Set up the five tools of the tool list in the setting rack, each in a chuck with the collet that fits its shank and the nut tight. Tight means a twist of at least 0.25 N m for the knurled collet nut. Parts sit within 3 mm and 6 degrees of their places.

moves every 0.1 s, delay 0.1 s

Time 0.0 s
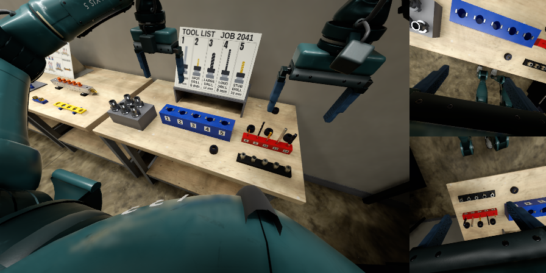C549 R553550312500600501404499528110e613516269 L468552357500600500596500472110e410522316 E517548

hold
B501502500
B504507500
B507513500
B510520500
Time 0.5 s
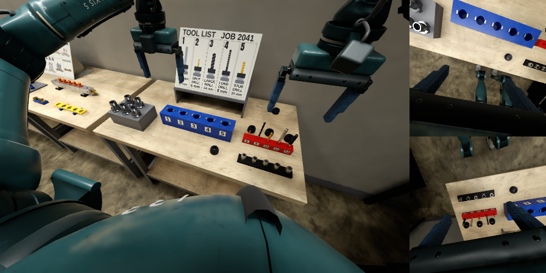C549 R552550312500600501404499528110e613516269 L467551358500600500596500472110e410522317 E517548

B513526500
B516530500
B518532500
B518534500
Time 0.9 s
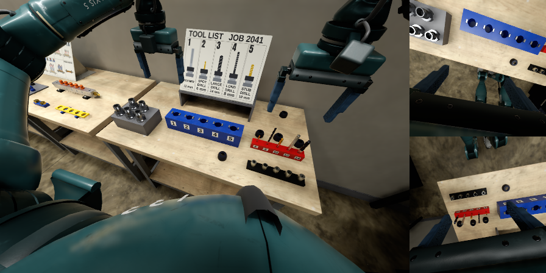C548 R549551316500600501404499529110e609516272 L464552362500600500596500472110e406522322 E517548

B518534500
B517533500
B516529500
B514525500
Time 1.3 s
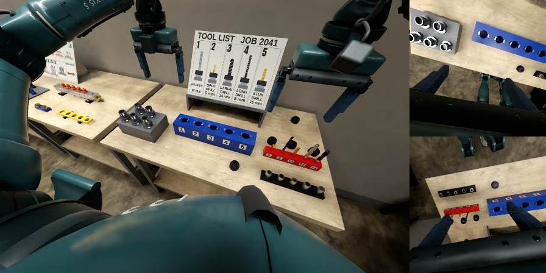C549 R549550314500600501404500528110e610515271 L463551359500600500596500473110e406521317 E517548

B511521500
B508515500
B504508500
hold
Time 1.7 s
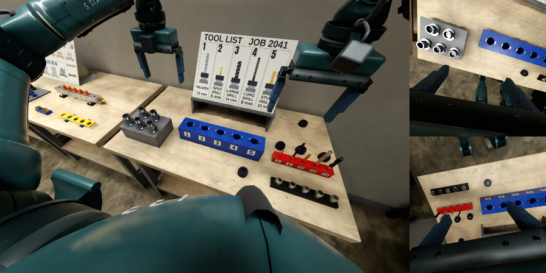C548 R552549311500600501405500530110e612514267 L468550358500600499596500471110e410520318 E517548

hold
hold
hold
hold
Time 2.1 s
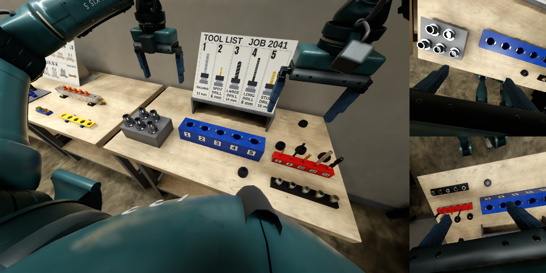C548 R552549311500600501405500530110e612514267 L468550358500600500596500471110e410520318 E517548

hold
R501501499500501500500 L499501500
R503503499500503500497e503496495 L498502500500499500500e498497498
R506505498500506500507 L498503500500498500500
R508506497500509500497 L497504500500497500495
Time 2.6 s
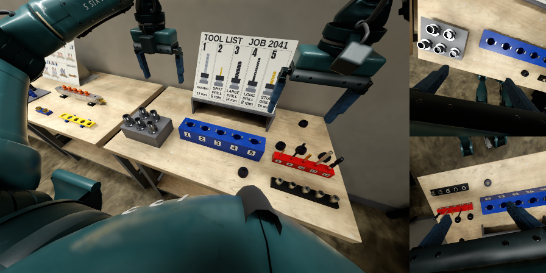C548 R553550310500600501406500533107e613513265 L467551358500600500596500472110e409520317 E517548

R511509496500511500500 L496506500500496500500
R513511496500513500493 L495507501500496500494
R514512494500515500500 L495508500500496500500
R514513494500516500496 L494510499500495500496
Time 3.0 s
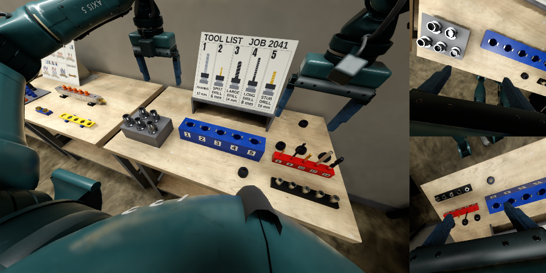C548 R558554309500600501413500549100e617516261 L466553358500600500597500477101e407521317 E517548

R515513494500516500500 L492512499500494500500
R515513494500516500496 L491513500500493500494
R515513494500516500500 L491514500500492500500
R515513494500516500497 L490515500500491500495
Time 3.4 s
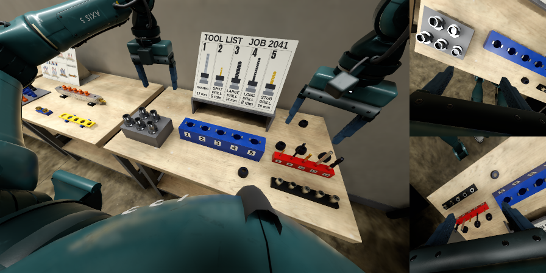C548 R565560306500600501428499569092e622519255 L462559358500600500599500486091e404524315 E517548

R515512494500516500500 L490515500500491500500
R514512495500516500496e508503486 L490515500500492500494
R514512495500516500500 L490516500500492500500
R515512494500516500496 L489516501500492500495
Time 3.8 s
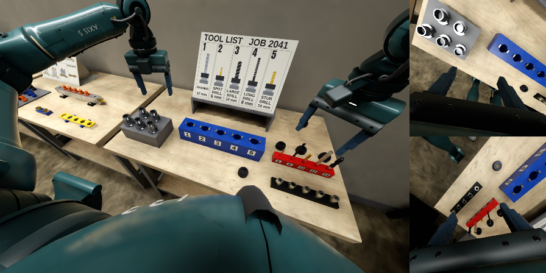C548 R571565304500600501446499584085e625521249 L458565358500600500600500499080e400527313 E517548

R516513494500516500500 L490515500500491500500
R516513495500516500497 L490515500500491500494
R515513495500516500500 L490515500500492500500
R515513494500516500496 L489515500500492500495
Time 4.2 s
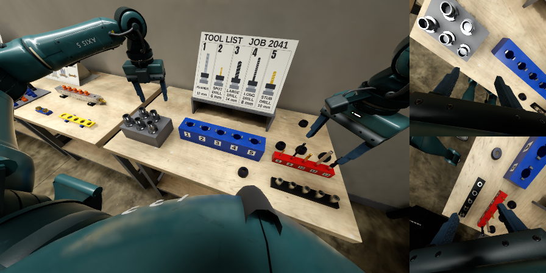C548 R578570302500600501468499595078e628524243 L454572358500600500599500512069e397529310 E517548

R515513494500516500500 L490515500500491500500
R515512494500516500496 L489515500500492500495
R514513494500517500500 L490514501500492500500
R514513494500516500496 L491513501500493500497
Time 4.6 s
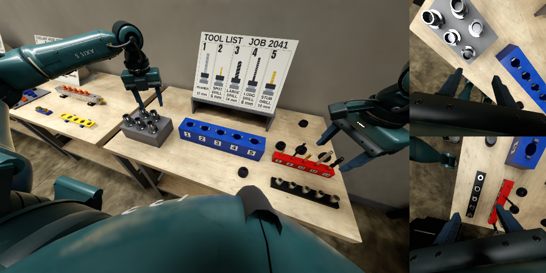C548 R585576300500600501492499600070e631527237 L449578358500600500597500524059e394532308 E517548

R515513494499516500500 L492512500500494500500
R516513495500516500497 L493511499500494500497
R514513495500515500500 L494509499500495500500e496499496
R513512495500514500500 L495507500500496500500
